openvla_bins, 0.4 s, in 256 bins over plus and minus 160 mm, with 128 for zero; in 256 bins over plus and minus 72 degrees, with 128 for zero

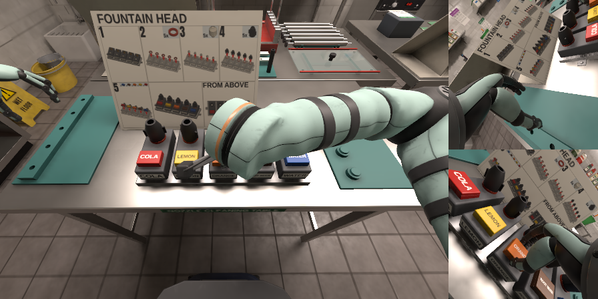R -5 15 393, 0 59 81, -15 -80 58, 30, tips 14 18 104, 17 61 105, 4 60 105. L -416 -95 378, 0 59 81, -57 67 -48, 63, tips 13 -1 105, 18 -77 106, 4 -77 105. Base. Head 0 37. Camera 404, 0 -59 -81

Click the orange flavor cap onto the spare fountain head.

128 125 124 128 128 128 46 128 128 128 128 129 128 128 128 128 128 128 128 128 128 128 200 128 128 128 128 128 128 128 128 128 128 128 128 128 128
